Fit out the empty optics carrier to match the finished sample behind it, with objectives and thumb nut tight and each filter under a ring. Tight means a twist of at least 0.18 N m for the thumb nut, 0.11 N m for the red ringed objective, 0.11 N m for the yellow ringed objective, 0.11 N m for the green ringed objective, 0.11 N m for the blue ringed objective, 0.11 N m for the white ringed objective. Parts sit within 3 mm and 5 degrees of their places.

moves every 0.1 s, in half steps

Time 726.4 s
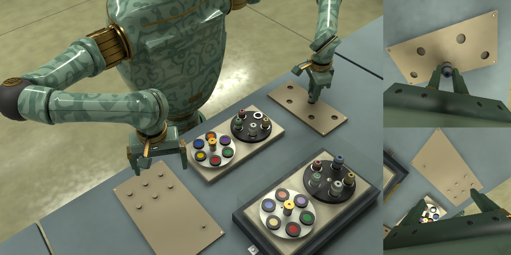C547 R466683385499600500401499487108e395625394 L585716478500600504489496599025e600650549

L500500500
hold
hold
L500500500500500500493
L500500500500500500504
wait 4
L500490500
L498478499
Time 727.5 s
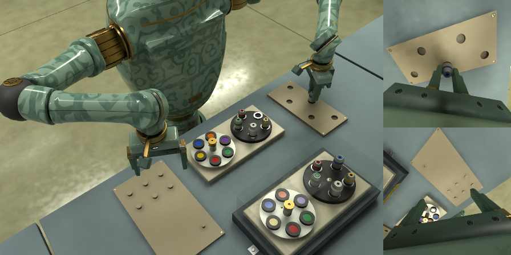C547 R466683385499600500401499487108e395625394 L585714478500600504489496599025e600650549

L496462500
L488450497
L468452491
L447460483
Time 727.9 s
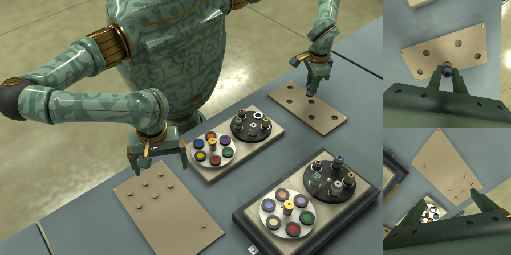C547 R466683385499600500401499487108e395625394 L580705476500600504489496599025e600646548

L435468476
L430476472500500500500
L428478471e503480438
L428478471500500500500
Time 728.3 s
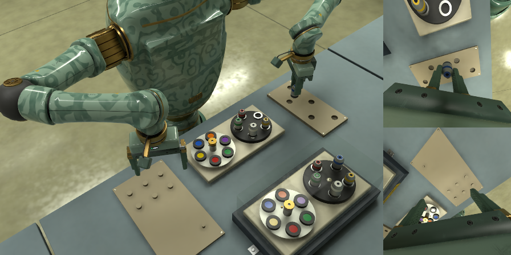C547 R466683385499600500401499487108e395625394 L565700470501600504489496599025e601643536

L428478471
L428478471
L427478473
L427478473
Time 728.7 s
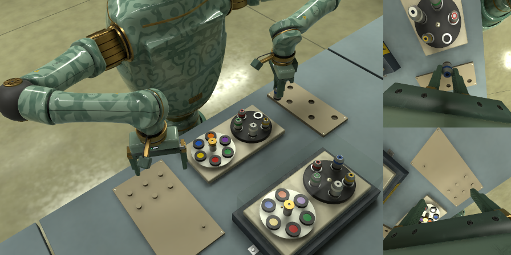C547 R466683385499600500401499487108e395626394 L549695464501600504489496599025e600638520

L427480473
L431486475
L447512483
L470536491
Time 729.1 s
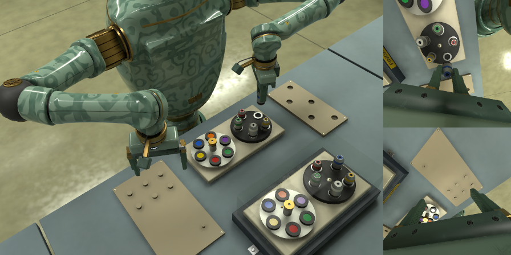C547 R466683385499600500401499487108e395626394 L536695459501600504489496599025e595635506

L488544497
L496540500
L499532502
L499526502
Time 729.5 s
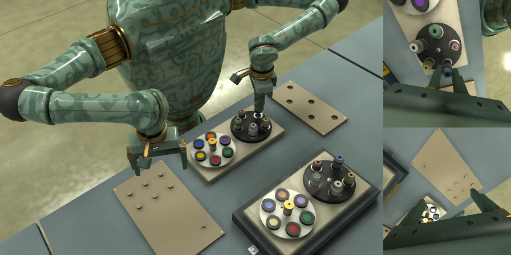C547 R466683385499600500401499487108e395626394 L536704458501600504489496599025e595641503

L501518503
L501512503
L499508502
L499504502
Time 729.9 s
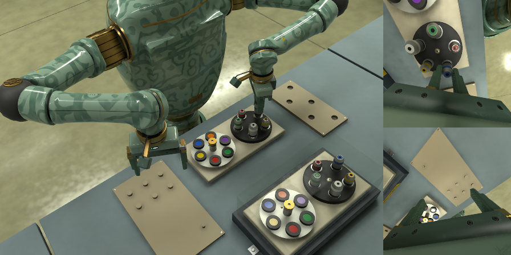C547 R466683385499600500401499487108e395626394 L536707459501600504489496599025e595644503

hold
L500500500
hold
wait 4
L501498503
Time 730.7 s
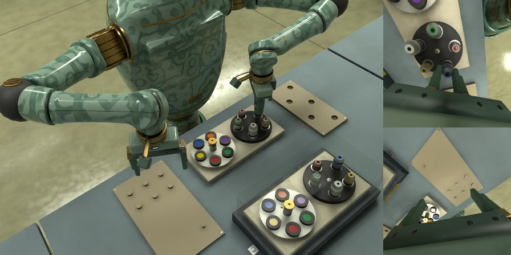C547 R466683385499600500401499487108e395626394 L536707458501600504489496599025e595644503

L501500503
hold
hold
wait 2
L502500501
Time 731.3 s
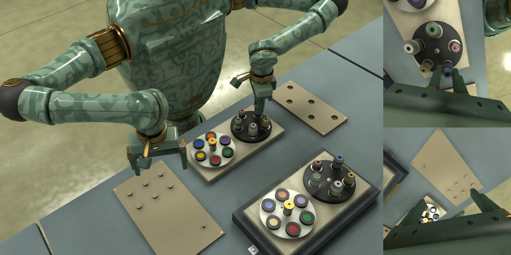C547 R466683385499600500401499487108e395626394 L536707459501600504489496599025e595644503

hold
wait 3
L497498501
hold
hold
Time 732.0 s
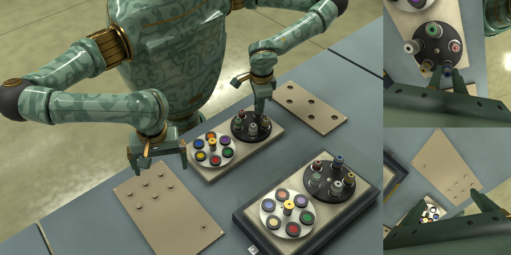C547 R466683385499600500401499487108e395626394 L536707459501600504489496599025e595644503

hold
L500500500
hold
L497500501
L499500502
hold
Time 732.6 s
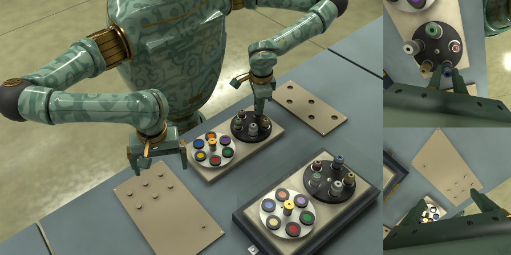C547 R466683385499600500401499487108e395626394 L536708459501600504489496599025e595644503

L500500500
hold
L500500500
hold
hold
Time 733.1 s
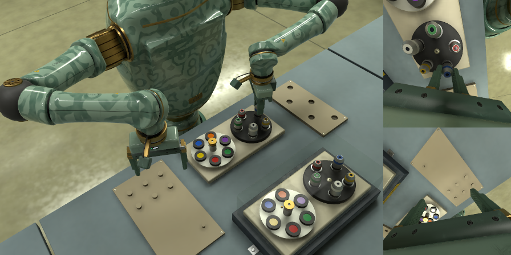C547 R466683385499600500401499487108e395626394 L536708459501600504489496599025e595645503

hold
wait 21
L498498499500504500500
L498498499500516500500
L498498499500528500500
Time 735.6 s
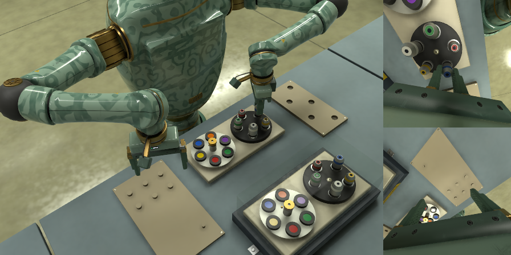C547 R466683385499600500401499487108e395626394 L536708459501600504497496600025e595645503

L499498502500532500500
L499498502500532500500
L499498502500530500500
L500498500500530500500
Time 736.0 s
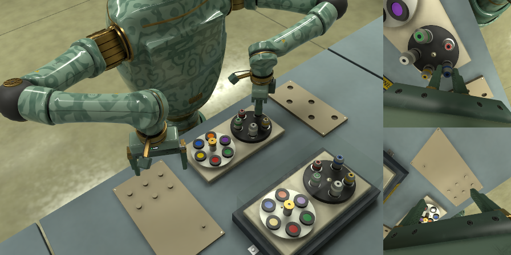C547 R466683385499600500401499487108e395626394 L536708459502600504521496598025e595647503

L500498500500530500500
L500498500500530500500
L499498502500532500500
L499498502500532500500
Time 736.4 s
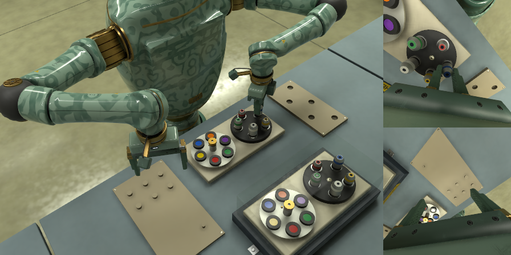C547 R466683385499600500401499487108e395626394 L536708460503600503543496590025e595648504

L499498502500530500500
L498498499500530500500
L498498499500530500500
L500498500500530500500
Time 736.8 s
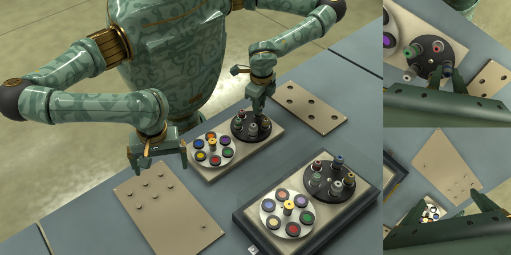C547 R466683385499600500401499487108e395626394 L536708461503600503562496578025e595650504

L499498502500530500500
L499498502500530500500
L499498502500530500500
L498498499500526500500
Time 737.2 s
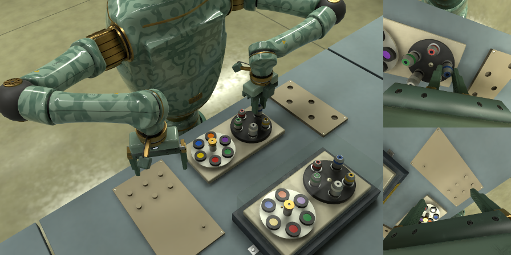C547 R466683385499600500401499487108e395626394 L536708461504600502578496562025e595651504

L498498499500514500500
hold
hold
L499498502500512500500
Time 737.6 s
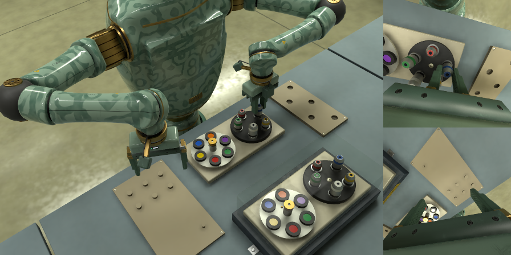C547 R466683385499600500401499487108e395626394 L536708461504600501581496558025e595652504

L499498502500544500500
L499498502500568500500
L498498499500578500500
L498498499500580500500
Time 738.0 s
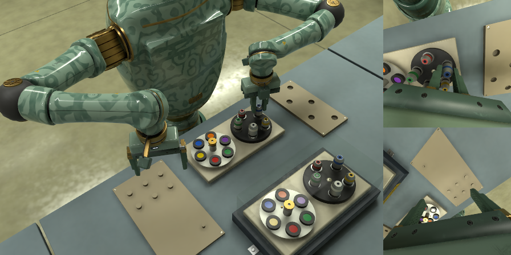C547 R466683385499600500401499487108e395626394 L537708462504600500599496511025e595654504

L498498499500580500500
L498498499500580500500
L498498499500580500500
L498498499500580500500
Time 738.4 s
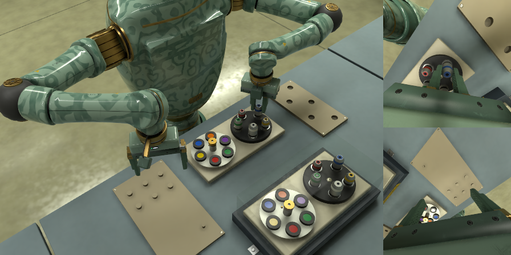C547 R466683385499600500401499487108e395626394 L539708462503600497588496452025e594659505

L499498502500580500500
L499498502500580500500
L499498502500580500500
L498498499500580500500
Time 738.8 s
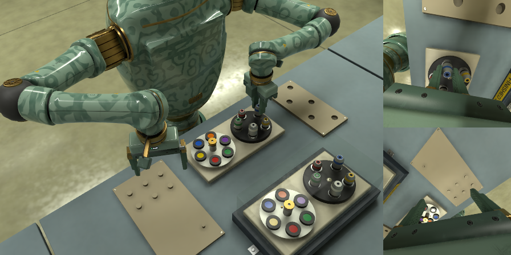C547 R466683385499600500401499487108e395626394 L540708461501600496545496411025e594663505

L498498499500578500500
L498498499500578500500
L498498499500568500500
L498498499500536500500
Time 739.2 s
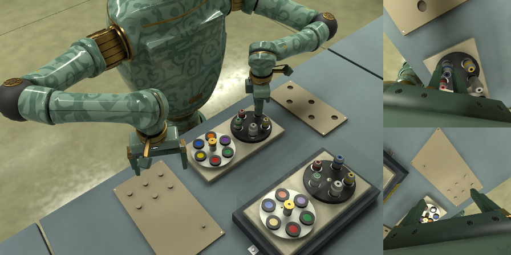C547 R466683385499600500401499487108e395626394 L541708460499600496495496400025e593667506

L498498499500510500500
hold
hold
L500500500500500500514
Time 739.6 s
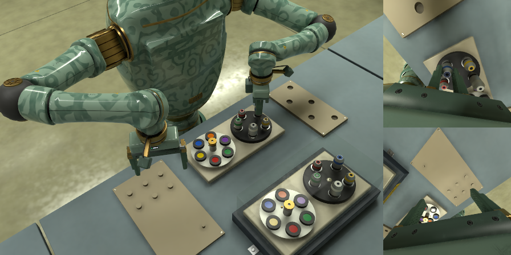C547 R466683385499600500401499487108e395626394 L541708460499600496493496400027e592669506

hold
hold
L499498502
hold
hold
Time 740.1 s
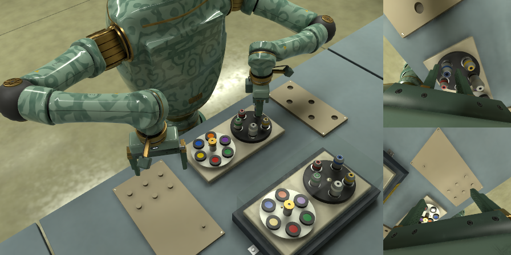C547 R466683385499600500401499487108e395626394 L541708460499600496493496400039e592669506

hold
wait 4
L500500500500490500500
L500500500500466500500
L499500502500446500500
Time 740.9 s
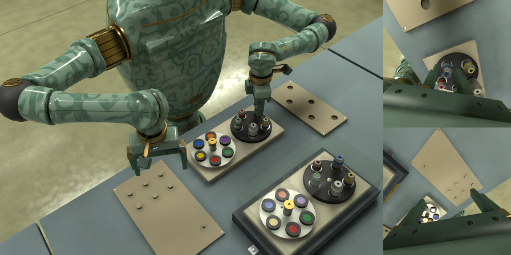C547 R466683385499600500401499487108e395626394 L541708460500600496510496401039e592668506

L501498503500440500500
L502498501500440500500
L500498500498440499500
L500500500498438499500
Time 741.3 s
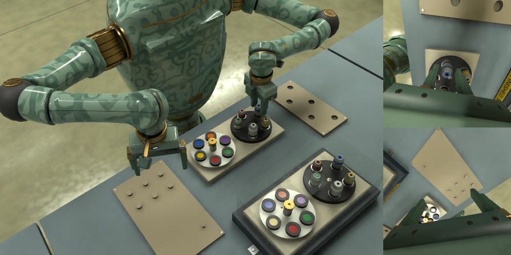C547 R466683385499600500401499487108e395626394 L540708461502600496553495415039e593664505

L499500502500438500500
L501498503500440500500
L502498501500440500500
L500498500500440500500
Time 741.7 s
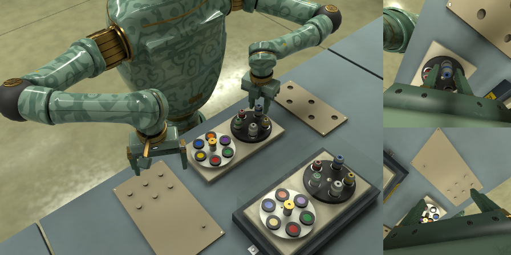C547 R466683385499600500401499487108e395626394 L539708462504600498586496448039e594660505

L498500499500438500500
L498500499498438499500
L499498502498440499500
L499498502499440502500
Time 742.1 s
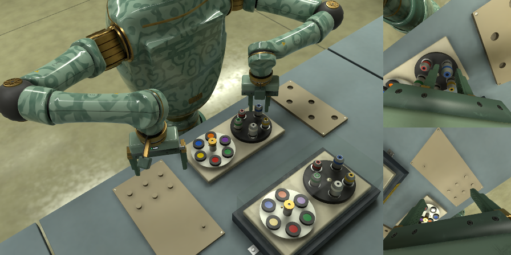C547 R466683385499600500401499487108e395626394 L538708462505600499600495492039e594656504

L499498502499440502500
L501500503500440500500
L499500502500438500500
L500498500500438500500
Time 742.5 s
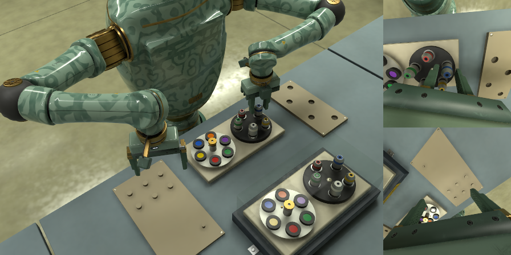C547 R466683385499600500401499487108e395626394 L536708462504600501592496538039e595653504

L500498500500440500500
L500498500500440500500
L499500502500440500500
L499500502500438500500
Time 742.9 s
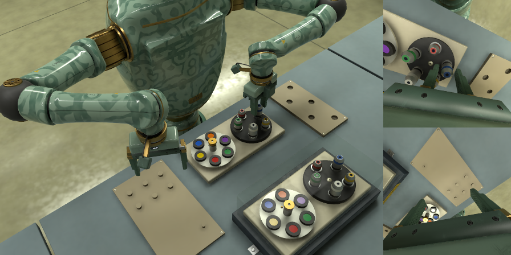C547 R466683385499600500401499487108e395626394 L536708461504600502566496575039e595649504

L499498502500438500500
L500498500500440500500
L500500500500440500500
L500500500498440499500
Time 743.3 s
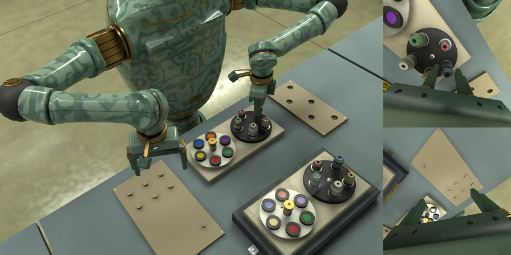C547 R466683385499600500401499487108e395626394 L536708460502600504525496597039e595646503

L500498500498448499500
L499498502500472500500
hold
hold
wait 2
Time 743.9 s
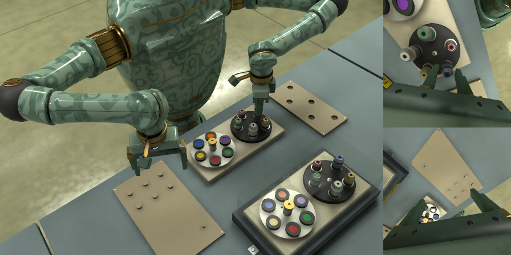C547 R466683385499600500401499487108e395626394 L535708459502600504507496600039e595644503

hold
hold
L500500500500500500493
hold
L500498500500500500493
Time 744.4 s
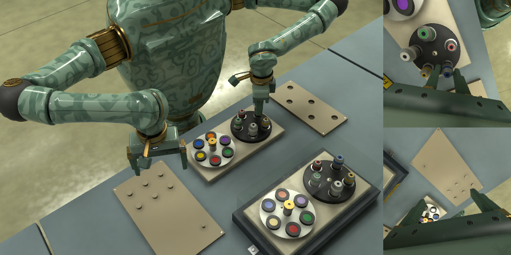C547 R466683385499600500401499487108e395626394 L536708459502600504507496600025e595644503

hold
L500498500500500500493
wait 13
L499498502
hold
hold
hold
hold
hold
hold
hold
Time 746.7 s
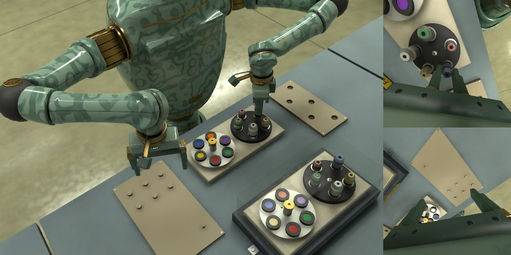C547 R466683385499600500401499487108e395626394 L536708459502600504507496600025e595644503

L499498502500512500500
L499498502500542500500
L499498502500568500500
L499498502500578500500
